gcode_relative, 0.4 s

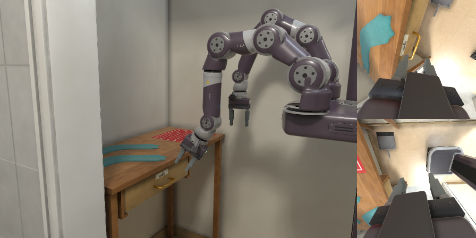R 407 -175 934, -2 -1 -100, -99 -16 2, 62. L 505 176 814, 54 -2 -84, -83 -17 -53, 42. Base. Camera -79 1127 1203, 53 -83 -18, -84 -54 0

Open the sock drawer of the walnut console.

T1 G91 G1 X19.1 Y1.4 Z-7.6 A-0.4 B-0.1 C-8.2 S62.0
T2 G91 G1 X15.4 Y0.8 Z-43.9 A5.3 B-6.4 C-7.1 S41.9
